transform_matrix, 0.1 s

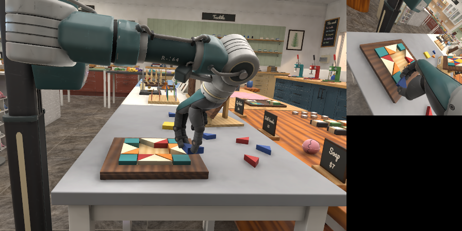R 364 -423 73, 0 0 -100, -30 95 0, 25, tips 15 25 124, 24 64 126, 6 66 126, -10 42 56, -22 42 51. Base. Camera 187 -939 261, 25 94 -22, 97 -24 5
matrix: -0.953 -0.303 -0.004 0.364 -0.303 0.953 0.001 -0.423 0.004 0.002 -1.000 0.073; gripper: 0.025; thumb: 0.015 0.025 0.124; index: 0.024 0.064 0.126; middle: 0.006 0.066 0.126; ring: -0.010 0.042 0.056; little: -0.022 0.042 0.051
base: 0.000 0.000 0.000

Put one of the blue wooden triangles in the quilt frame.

matrix: -0.953 -0.303 -0.004 0.364 -0.303 0.953 0.001 -0.424 0.004 0.002 -1.000 0.073; gripper: 0.010; thumb: 0.016 0.034 0.123; index: 0.023 0.061 0.125; middle: 0.006 0.061 0.124; ring: -0.011 0.042 0.057
base: -0.009 0.055 -0.069
